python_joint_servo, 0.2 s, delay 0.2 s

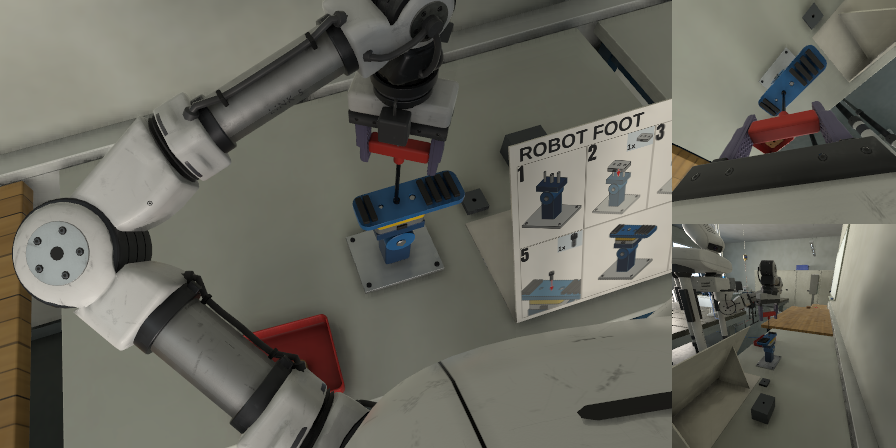R joints -26 106 66 117 -116 -103 -45, 545 -225 274, 0 0 -100, -79 -61 0, 75. Torso joints 605. Base. Camera 246 33 785, 45 -23 -86, -57 -82 -8
arm.servo_j([-0.458, 1.855, 1.145, 2.047, -2.030, -1.799, -0.787])
arm.gripper.move(0.075)
torso.move(0.605)
base.move(0.000, 0.000, 0.000)

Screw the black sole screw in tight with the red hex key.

arm.servo_j([-0.464, 1.842, 1.147, 2.059, -2.019, -1.790, 0.115])
arm.gripper.move(0.066)
torso.move(0.604)
